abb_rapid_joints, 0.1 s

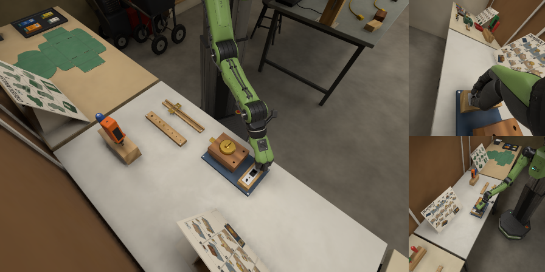R joints 31 0 58 -51 3, 661 -153 68, 1 3 -100, 100 -4 1, 7, tips 15 36 124, 24 58 126, 7 58 125, -10 40 66. Torso joints 879. Base. Camera 923 -481 806, -51 18 -84, 32 95 1
MoveAbsJ [31.2,0.0,57.5,-51.1,3.0], vmax, fine, tool0;
g_MoveTo 6.9;
Set_thumb [15.2,35.9,123.9];
Set_index [24.1,58.0,125.8];
Set_middle [6.7,57.6,125.2];
Set_ring [-10.2,40.4,65.6];
Set_torso [879.4];
Set_base [0.0,0.0,0.0];

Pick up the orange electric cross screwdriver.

MoveAbsJ [31.2,0.0,57.1,-50.7,3.0], vmax, fine, tool0;
Set_thumb [15.1,35.9,123.9];
Set_index [24.1,58.4,125.8];
Set_middle [6.6,57.5,125.1];
Set_ring [-10.2,40.4,65.7];
Set_torso [898.8];
